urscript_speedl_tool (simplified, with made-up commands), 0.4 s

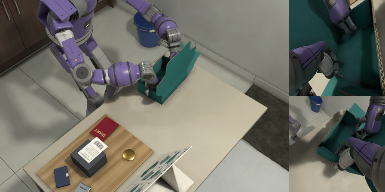R -7 1415 1163, -16 96 -23, 58 28 77, 31, tips 15 28 123, 23 74 125, 6 74 124, -10 41 62. L 137 1414 1277, 18 98 3, -1 -3 100, 0, tips 16 -35 107, 20 -49 107, 7 -46 60, -10 -43 55. Base. Camera 2246, -2 78 63, 100 3 0

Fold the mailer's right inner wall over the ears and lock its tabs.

right: speedl(in_tool([0.001, -0.005, 0.003, -0.01, 0.00, 0.00]), a=5)
right: rq_move(223)
right: set_thumb([0.001, 0.018, -0.004])
right: set_index([-0.002, -0.012, 0.000])
right: set_middle([0.000, -0.010, 0.000])
right: set_ring([0.000, 0.003, -0.002])
left: speedl(in_tool([0.000, 0.000, 0.000, 0.00, 0.00, 0.00]), a=5)
left: rq_move(255)
left: set_thumb([0.000, 0.000, 0.000])
left: set_index([0.000, 0.000, 0.000])
left: set_middle([0.000, 0.000, 0.000])
left: set_ring([0.000, 0.000, 0.000])
set_base([0.000, 0.000, 0.000])
